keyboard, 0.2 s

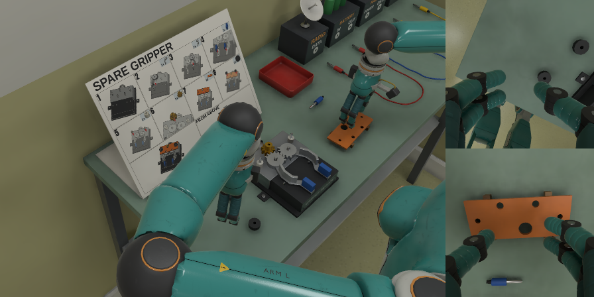R 370 842 867, 0 100 0, -65 0 -76, 51, tips 0 -35 149, 12 33 150, -12 33 150. L 45 777 528, 0 100 0, 30 0 96, 28, tips 0 23 145, 12 -22 147, -12 -22 146. Base. Camera 915, 2 75 66, 100 -3 0

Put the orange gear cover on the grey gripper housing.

R> z75 thumb 0 -39 -20 index 0 41 -18 middle 0 42 -17
